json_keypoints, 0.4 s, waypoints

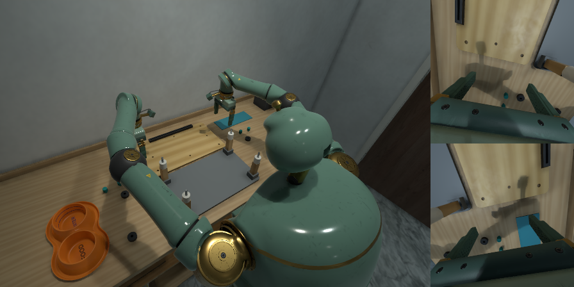R 678 -224 132, 0 0 -100, 100 0 0, 107. L 679 220 132, 0 0 -100, -100 0 0, 107. Base. Camera -14 386 772, 57 -48 -67, -58 -81 8
{"right": {"points": [677.5, -224.3, 251.8, 614.2, -224.5, 131.6, 741.2, -223.9, 131.9]}, "left": {"points": [678.7, 220.0, 251.8, 615.9, 220.0, 131.6, 742.4, 219.9, 132.1]}, "base": [0.0, 0.0, 0.000]}

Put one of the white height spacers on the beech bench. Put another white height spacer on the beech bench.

{"right": {"points": [623.7, -202.5, 309.7, 577.2, -202.6, 189.6, 670.2, -202.3, 189.7]}, "left": {"points": [624.3, 200.2, 310.4, 577.4, 199.9, 190.6, 670.2, 199.8, 190.2]}}
